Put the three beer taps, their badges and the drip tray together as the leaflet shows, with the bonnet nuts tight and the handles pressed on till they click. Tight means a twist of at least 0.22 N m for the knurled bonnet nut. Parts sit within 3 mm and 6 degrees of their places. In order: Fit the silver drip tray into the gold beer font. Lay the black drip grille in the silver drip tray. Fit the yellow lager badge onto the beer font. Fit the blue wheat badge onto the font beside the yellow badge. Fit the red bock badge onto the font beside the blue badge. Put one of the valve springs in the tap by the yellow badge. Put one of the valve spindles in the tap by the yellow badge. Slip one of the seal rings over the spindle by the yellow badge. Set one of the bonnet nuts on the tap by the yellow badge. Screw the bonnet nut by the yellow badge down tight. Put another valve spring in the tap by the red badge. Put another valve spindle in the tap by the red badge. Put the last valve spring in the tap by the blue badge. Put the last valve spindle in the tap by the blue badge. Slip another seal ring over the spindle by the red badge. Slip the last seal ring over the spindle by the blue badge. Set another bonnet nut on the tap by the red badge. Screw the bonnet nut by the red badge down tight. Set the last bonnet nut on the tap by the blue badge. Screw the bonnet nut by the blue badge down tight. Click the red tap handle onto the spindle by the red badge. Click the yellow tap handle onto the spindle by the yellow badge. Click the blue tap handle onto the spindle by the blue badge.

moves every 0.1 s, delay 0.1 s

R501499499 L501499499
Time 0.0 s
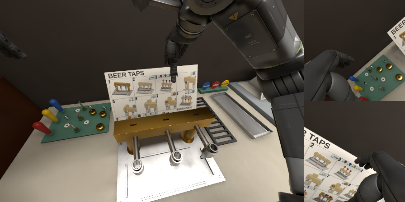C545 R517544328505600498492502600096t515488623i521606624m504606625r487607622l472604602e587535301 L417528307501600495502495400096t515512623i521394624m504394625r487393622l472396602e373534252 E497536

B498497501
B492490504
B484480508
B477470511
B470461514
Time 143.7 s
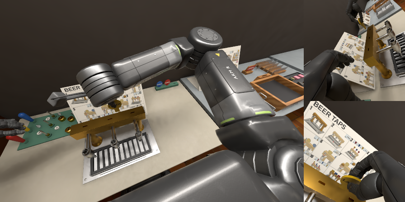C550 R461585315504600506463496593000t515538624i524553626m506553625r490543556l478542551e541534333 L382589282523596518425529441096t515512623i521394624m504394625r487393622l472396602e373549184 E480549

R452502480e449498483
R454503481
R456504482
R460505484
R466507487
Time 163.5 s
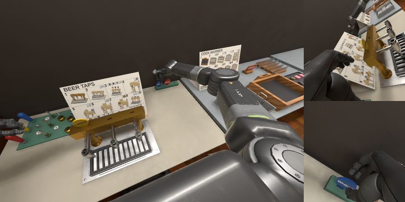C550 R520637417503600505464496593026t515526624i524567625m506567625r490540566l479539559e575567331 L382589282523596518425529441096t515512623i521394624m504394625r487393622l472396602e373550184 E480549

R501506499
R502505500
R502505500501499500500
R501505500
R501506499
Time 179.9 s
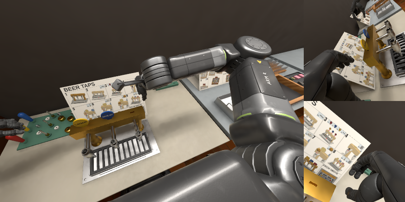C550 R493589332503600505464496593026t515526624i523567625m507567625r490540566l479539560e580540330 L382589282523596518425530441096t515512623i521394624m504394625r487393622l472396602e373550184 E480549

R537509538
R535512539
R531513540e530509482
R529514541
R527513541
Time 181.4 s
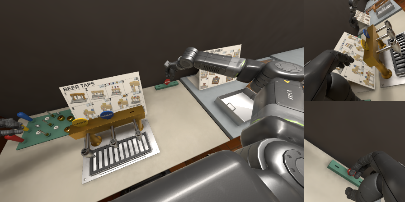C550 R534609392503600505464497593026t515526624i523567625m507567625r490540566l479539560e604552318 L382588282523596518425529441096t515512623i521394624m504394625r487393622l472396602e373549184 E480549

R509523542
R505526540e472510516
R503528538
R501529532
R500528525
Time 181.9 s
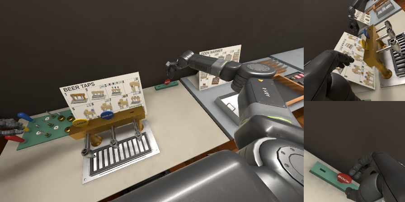C550 R538622413503600505464497593026t515526624i523567625m507567625r490540566l479539560e592558325 L382589282523596518425529441096t515512623i521394624m504394625r487393622l472396602e372550184 E480549

R499523519
R499517514
R499509507
hold
hold
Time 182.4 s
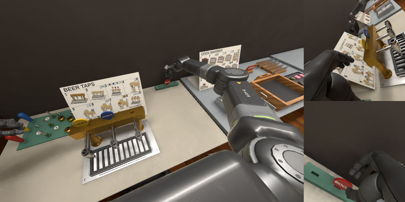C550 R538632422503600505464496593026t515526624i523567625m507567625r490540566l479539560e581565329 L382589282523596518425529441096t515512623i521394624m504394625r487393622l472396602e373550184 E480549

hold
R501499500
hold
R500501501
R500503500
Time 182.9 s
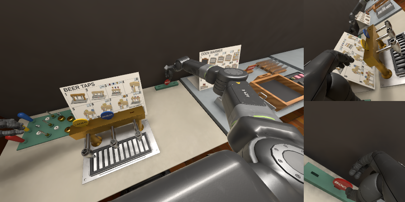C550 R538633422503600505464496593026t515526624i523567625m507567625r490540566l479539560e580565329 L382589282523596518425529441096t515512623i521394624m504394625r487393622l472396602e373550184 E480549

R500505500
R501505501
R500505501
R500505500
R501505500
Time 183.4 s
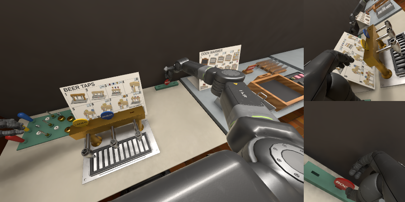C550 R538635423503600505464496593026t515526624i523567625m507567625r490540566l479539560e579567330 L382589282523596518425529441096t515512623i521394624m504394625r487393622l472396602e373550184 E480549

R502505500
R501506500
R500506500
R500505500
R501505500
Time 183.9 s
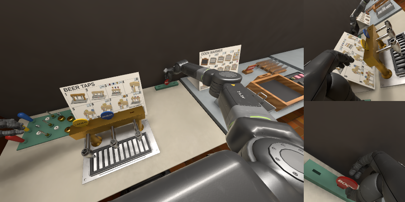C550 R538639423503600505464496593026t515526624i523567625m507567625r490540566l479539560e578569330 L382589282523596518425529441096t515512623i521394624m504394625r487393622l472396602e373550184 E480549

R501505500
R501506499
R500506499
R501506500
R501504500
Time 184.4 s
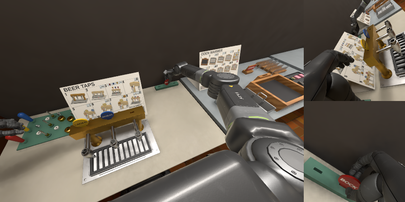C550 R538642423503600505464496593026t515526624i523567625m507567625r490540566l479539560e576570330 L382589282523596518425529441096t515512623i521394624m504394625r487393622l472396602e373550184 E480549

R501503500
R500502499
hold
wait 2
Rt500504500i501495500m500495500
R501499500
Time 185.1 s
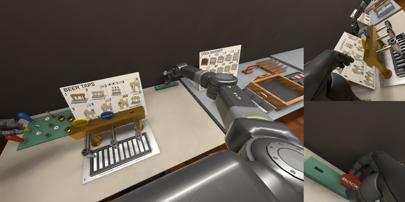C550 R538643423503600505464496593026t515526624i523567625m507567625r490540566l479539560e575571330 L382589282523596518425529441096t515512623i521394624m504394625r487393622l472396602e373550184 E480549

Rt500504500i500495500m500495500
Rt500504500i500495500m500495500
Ri500495500m500495500
Rt500504500i500494500m500495500
Rt500504500i500494500m500495500
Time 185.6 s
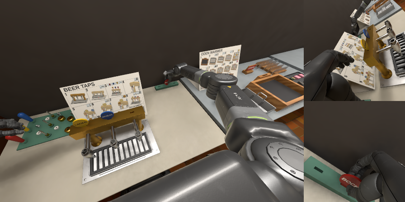C550 R538643423503600505464496593012t515532624i524559626m507559625r490540566l479539560e575571330 L382589282523596518425529441096t515512623i521394624m504394625r487393622l472396602e373550184 E480549

Rt500504500i500494500m500495500
Rt500504500i500495500m500494500
Rt500502500
Rt501506498i499496498m499498498
Rt502513495i498494497m499496496r500500497l501501498
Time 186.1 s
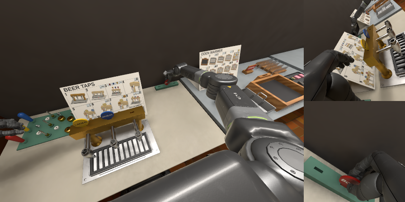C550 R538643423503600505464496593002t515535625i524552626m507553626r490540566l479539560e575571330 L382589282523596518425529441096t515512623i521394624m504394625r487393622l472396602e373550184 E480549

Rt502518493i497492496m499494495
Rr500500497l501500497
Rm499492497r500500497l501500497
hold
Rr500500497l500500498
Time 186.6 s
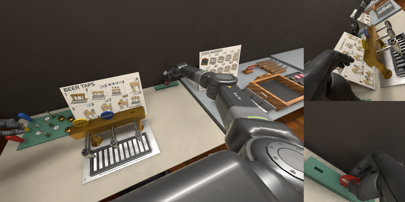C550 R538643423503600505464496593000t515538624i523552625m506553625r490540562l479539556e575571330 L382589282523596518425529441096t515512623i521394624m504394625r487393622l472396602e373550184 E480549

Ri498491496r500500497l500500498
hold
Rr500501497l500501498
hold
hold
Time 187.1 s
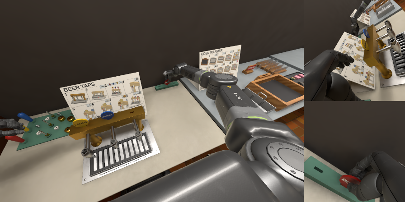C550 R538643423503600505464496593000t515537624i523552625m505552625r490540558l479540553e575571330 L382589282523596518425529441096t515512623i521394624m504394625r487393622l472396602e373550184 E480549

Rr500501499l500501499
hold
hold
Rt501515495i498491497r499502499l500501499
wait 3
R501498499
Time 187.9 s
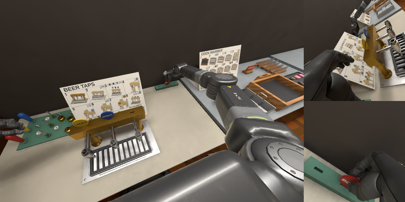C550 R538643423503600505464496593000t514537624i523552626m505552625r490543556l478542551e575571330 L382589282523596518425529441096t515512623i521394624m504394625r487393622l472396602e373550184 E480549

R501497499
R501495499
R501493499
R501492500
R501492500
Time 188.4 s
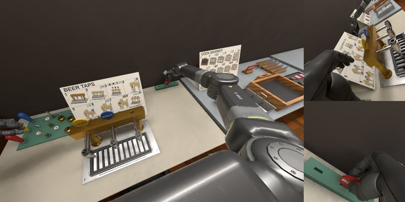C550 R538642423503600505464496593000t514537624i523552626m505552625r490543556l478542551e576571329 L382589282523596518425529441096t515512623i521394624m504394625r487393622l472396602e373550184 E480549

R501493499
R501493499
R500493499
R500493500
R500493499
